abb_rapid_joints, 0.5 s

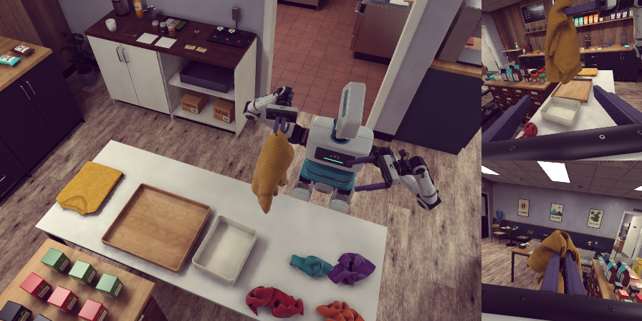R joints 153 51 -86 92 81 -69 40, 490 -243 759, 99 17 -3, 17 -99 0, 9. L joints 92 48 -30 107 111 -70 5, 417 90 580, 38 -90 -23, -92 -39 0, 128. Torso joints 333. Base. Camera 1392 -43 1721, -59 -23 -77, -36 93 -1
T_ROB_R: MoveAbsJ [152.7,50.5,-85.7,91.7,80.7,-68.9,40.0], vmax, fine, tool0;
T_ROB_R: g_MoveTo 9.1;
T_ROB_L: MoveAbsJ [91.9,48.5,-29.6,106.6,111.2,-70.4,5.0], vmax, fine, tool0;
T_ROB_L: g_MoveTo 128.0;
Set_torso [333.0];
Set_base [0.0,0.0,0.0];

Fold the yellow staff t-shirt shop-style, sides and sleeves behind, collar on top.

T_ROB_R: MoveAbsJ [152.6,50.7,-85.6,91.8,80.8,-68.7,39.9], vmax, fine, tool0;
T_ROB_R: g_MoveTo 4.6;
T_ROB_L: MoveAbsJ [93.9,46.5,-30.8,105.7,109.2,-69.5,6.9], vmax, fine, tool0;
